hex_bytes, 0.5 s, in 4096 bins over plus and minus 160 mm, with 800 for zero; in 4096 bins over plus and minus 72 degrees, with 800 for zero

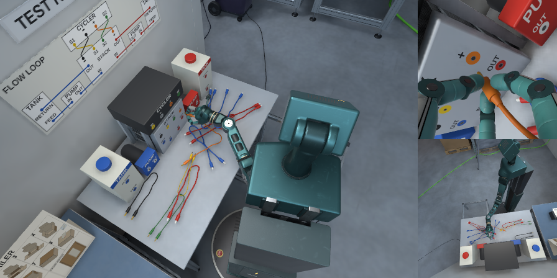R -170 1076 780, -72 54 44, 46 84 -27, 10, tips 0 -13 151, 11 7 150, -12 7 150. Base. Camera 2055, -6 86 50, 100 6 0

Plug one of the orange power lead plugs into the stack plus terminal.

800800800800800800EE88007FC7FF8008008008008007F3800800800
